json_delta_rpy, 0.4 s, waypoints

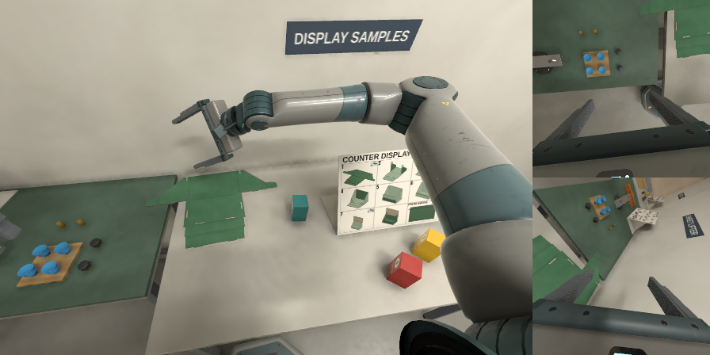R 660 113 337, 40 76 -51, 54 26 80, 128. L 440 517 321, 0 0 -100, 0 -100 0, 128. Base. Head -11 45. Camera 136 -14 683, 69 -14 -71, -20 -98 0

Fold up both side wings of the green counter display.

{"right": {"position": {"x": -25.6, "y": -91.0, "z": -39.9}, "rotation": {"roll": -19.0, "pitch": 19.4, "yaw": -20.8}}, "left": {"position": {"x": -0.1, "y": 0.1, "z": -0.1}, "rotation": {"roll": 0.1, "pitch": -0.1, "yaw": 0.0}}, "base": {"forward": 0.0, "left": -0.2, "turn_left": 0.0}, "head": {"pan": 0.1, "tilt": 0.0}}
